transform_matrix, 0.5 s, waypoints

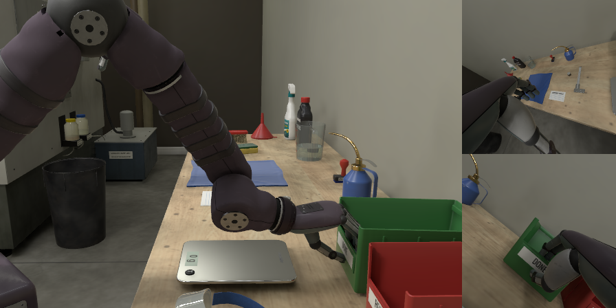R 619 -558 46, 47 -32 -82, 68 -47 57, 0, tips 16 35 139, 20 51 140, 4 47 141, -13 45 137, -28 53 121. L 486 -66 387, 0 0 -100, -100 0 0, 114, tips 15 24 137, 21 -109 141, 4 -109 141, -13 -110 136, -28 -111 118. Camera -44 -901 411, 70 68 -23, 69 -72 0
right matrix: 0.565 0.678 0.470 0.619 0.825 -0.465 -0.321 -0.558 0.001 0.570 -0.822 0.046; gripper: 0.000; thumb: 0.016 0.035 0.139; index: 0.020 0.051 0.140; middle: 0.004 0.047 0.141; ring: -0.013 0.045 0.137; little: -0.028 0.053 0.121
left matrix: 0.001 -1.000 -0.002 0.486 -1.000 -0.001 0.001 -0.066 -0.001 0.002 -1.000 0.387; gripper: 0.114; thumb: 0.015 0.024 0.137; index: 0.021 -0.109 0.141; middle: 0.004 -0.109 0.141; ring: -0.013 -0.110 0.136; little: -0.028 -0.111 0.118

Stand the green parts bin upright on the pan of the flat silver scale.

right matrix: 0.567 0.674 0.474 0.602 0.824 -0.464 -0.325 -0.536 0.001 0.575 -0.818 0.093; thumb: 0.018 0.063 0.127; index: 0.019 0.034 0.132; middle: 0.005 0.038 0.136; ring: -0.012 0.040 0.134; little: -0.028 0.050 0.120
left matrix: 0.001 -1.000 -0.001 0.485 -1.000 -0.001 0.000 -0.066 0.000 0.001 -1.000 0.387
